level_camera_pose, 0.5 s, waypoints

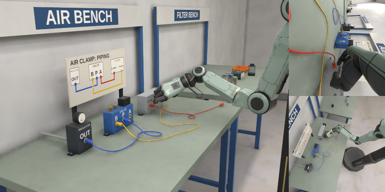R 60 437 1487, -62 60 50, -67 -7 -74, 15, tips 22 32 129, 24 79 130, 8 53 83, -13 48 75. Base. Camera 500, -1 26 96, 100 2 0
R515609622438560550433493426015t500500500i500500500m500500500r500500500 B500500500

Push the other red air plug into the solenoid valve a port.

R530609630460566564411491455013t500502500i500500499m500500506r500500504
